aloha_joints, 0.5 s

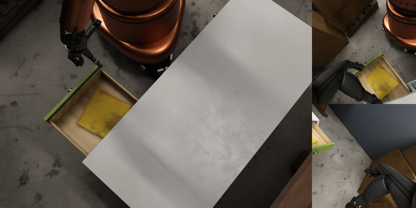R joints -9 47 -19 134 4 -37 -10, 428 -168 709, -1 0 -100, 100 0 -1, 81, tips 13 -10 103, 18 89 104, 3 90 105, -11 90 102. L joints 6 53 -3 108 -52 14 -34, 440 201 664, -5 51 -86, -28 82 50, 81, tips 12 11 103, 20 -89 104, 6 -89 106, -8 -34 55. Torso joints 14. Camera 595 685 1678, -18 -20 -96, -66 75 -3
[0.107, 0.932, -0.059, 1.891, -0.907, 0.248, -0.588, 1.00, 0.012, 0.011, 0.103, 0.020, -0.089, 0.104, 0.006, -0.089, 0.106, -0.008, -0.034, 0.055, -0.157, 0.826, -0.328, 2.331, 0.072, -0.652, -0.176, 1.00, 0.013, -0.010, 0.103, 0.018, 0.089, 0.104, 0.003, 0.090, 0.105, -0.011, 0.090, 0.102, 0.014]

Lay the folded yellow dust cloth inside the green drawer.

[0.126, 0.868, -0.037, 1.944, -0.875, 0.249, -0.575, 1.00, 0.012, 0.011, 0.103, 0.020, -0.089, 0.104, 0.006, -0.089, 0.105, -0.008, -0.034, 0.055, -0.158, 0.826, -0.328, 2.331, 0.073, -0.652, -0.176, 1.00, 0.013, -0.010, 0.103, 0.018, 0.089, 0.104, 0.003, 0.090, 0.105, -0.011, 0.090, 0.102, 0.014]
